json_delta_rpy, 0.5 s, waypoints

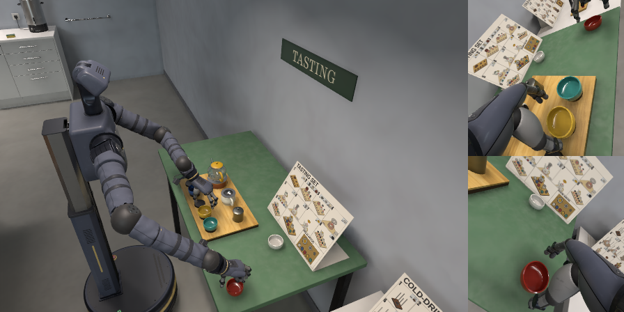R 426 -635 69, 0 0 -100, 100 9 0, 87, tips 15 -4 125, 23 98 126, 7 97 126, -10 40 66, -22 39 60. L 439 -215 109, 0 -1 -100, -71 71 -1, 81, tips 15 1 125, 24 -95 126, 6 -94 125, -10 -41 64, -22 -40 57. Base. Camera 135 -1361 1186, 31 77 -56, 93 -37 0

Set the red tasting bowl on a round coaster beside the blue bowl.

{"right": {"position": {"x": 1.0, "y": -1.8, "z": -25.9}, "thumb": {"thumb_x": 0.1, "thumb_y": 0.0, "thumb_z": 0.0}, "index": {"index_x": 0.0, "index_y": -0.1, "index_z": 0.0}, "middle": {"middle_x": 0.0, "middle_y": 0.2, "middle_z": 0.0}, "ring": {"ring_x": 0.0, "ring_y": 0.0, "ring_z": 0.2}, "little": {"little_x": 0.2, "little_y": 0.0, "little_z": 0.0}}, "left": {"position": {"x": 18.1, "y": 29.3, "z": 42.9}, "grip": 0.85, "thumb": {"thumb_x": 0.1, "thumb_y": 0.6, "thumb_z": 0.0}, "index": {"index_x": 0.0, "index_y": -0.2, "index_z": 0.0}, "middle": {"middle_x": -0.1, "middle_y": 0.1, "middle_z": 0.0}, "ring": {"ring_x": 0.0, "ring_y": 0.0, "ring_z": 0.9}, "little": {"little_x": -0.1, "little_y": 0.0, "little_z": 2.4}}}
